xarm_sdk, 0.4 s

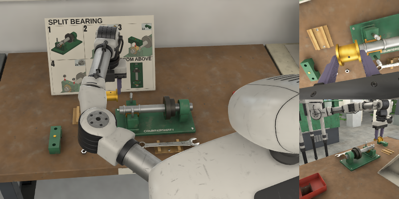R 868 66 1031, 1 0 -100, -29 -96 0, 47. Camera -80 343 1908, 67 -30 -68, -39 -92 3
arm.set_servo_cartesian([868.2, 65.5, 1031.2, -179.8, -0.2, -17.0])
arm.set_gripper_position(365)

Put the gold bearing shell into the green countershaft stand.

arm.set_servo_cartesian([835.8, 15.8, 1030.9, -180.0, 0.0, -17.1])
arm.set_gripper_position(287)
